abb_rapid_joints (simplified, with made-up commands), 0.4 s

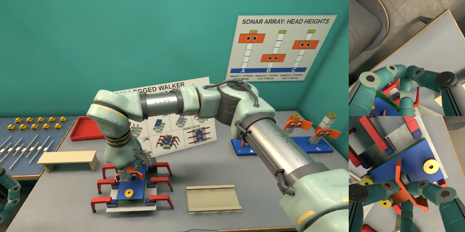R joints 89 8 -87 101 -130 113 128, 432 44 150, 4 0 -100, -32 95 -1, 12, tips 0 -17 145, 7 4 145, -14 8 146. L joints 109 65 -94 133 -114 115 99, 346 292 225, 0 0 -100, 34 94 0, 0, tips 0 8 146, 7 -4 147, -6 -4 147. Torso joints 354. Base. Head -13 38. Camera 108 -18 602, 77 -18 -62, -23 -97 0
T_ROB_R: MoveAbsJ [89.2,7.8,-87.3,101.4,-130.1,113.5,127.6], v10, fine, tool0;
T_ROB_R: g_MoveTo 12.2;
T_ROB_R: Set_thumb [0.0,-17.4,145.1];
T_ROB_R: Set_index [7.4,3.7,144.9];
T_ROB_R: Set_middle [-14.3,8.4,145.9];
T_ROB_L: MoveAbsJ [109.1,65.3,-94.4,132.8,-113.7,115.3,99.4], v10, fine, tool0;
T_ROB_L: g_MoveTo 0.0;
T_ROB_L: Set_thumb [0.0,7.6,146.4];
T_ROB_L: Set_index [7.5,-3.6,146.6];
T_ROB_L: Set_middle [-5.5,-4.1,147.1];
Set_torso [354.4];
Set_base [0.0,0.0,0.0];
Set_head [-13.2,38.0];

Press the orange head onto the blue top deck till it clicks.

T_ROB_R: MoveAbsJ [88.0,7.8,-88.0,101.1,-130.8,112.5,127.8], v20, fine, tool0;
T_ROB_R: g_MoveTo 27.5;
T_ROB_R: Set_thumb [0.0,12.0,125.6];
T_ROB_R: Set_index [-23.0,-12.7,117.5];
T_ROB_R: Set_middle [20.7,-16.6,111.9];
T_ROB_L: MoveAbsJ [109.1,65.3,-94.5,132.5,-113.7,115.3,99.2], v10, fine, tool0;
T_ROB_L: Set_thumb [0.0,4.5,144.7];
T_ROB_L: Set_index [3.3,-1.2,143.8];
T_ROB_L: Set_middle [-0.5,-1.2,144.7];
Set_base [0.0,0.1,0.0];
Set_head [-13.3,38.0];
